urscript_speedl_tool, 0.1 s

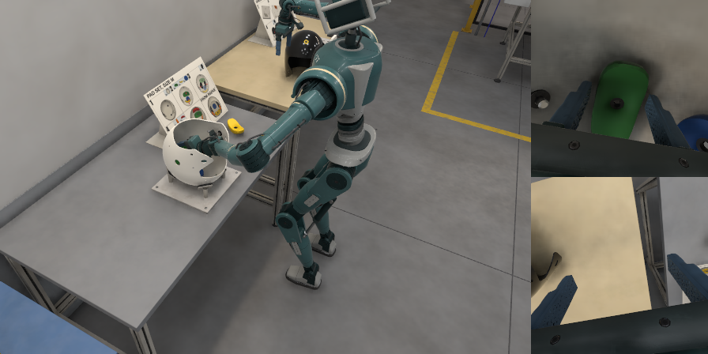R 124 834 1832, 0 100 0, -45 0 -90, 110. L -296 1040 1257, -76 52 39, 47 85 -23, 66. Base. Camera 1151, 3 68 74, 100 -4 0

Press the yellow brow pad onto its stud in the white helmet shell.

speedl(in_tool([0.000, 0.000, 0.000, 0.00, 0.00, 0.00]), a=5) # right
rq_move(0) # right
speedl(in_tool([0.038, -0.031, -0.082, -0.40, 0.06, -0.12]), a=5) # left
rq_move(103) # left
set_base([0.000, 0.000, 0.00])
